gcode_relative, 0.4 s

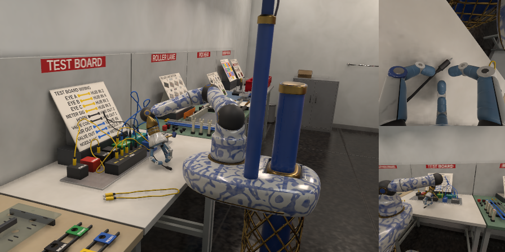R 377 -107 28, -50 20 -85, -8 96 27, 28, tips 0 -23 132, 19 11 132, -19 10 133. Base. Camera -198 1274 597, 31 -92 -25, -94 -33 5

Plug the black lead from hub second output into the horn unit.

G91 G1 X-10.0 Y3.8 Z-22.6 A0.0 B0.0 C0.0 S9.8
M100 (thumb) 0.0 4.9 -1.7
M100 (index) -4.3 -2.5 -1.7
M100 (middle) 4.3 -2.2 -1.7
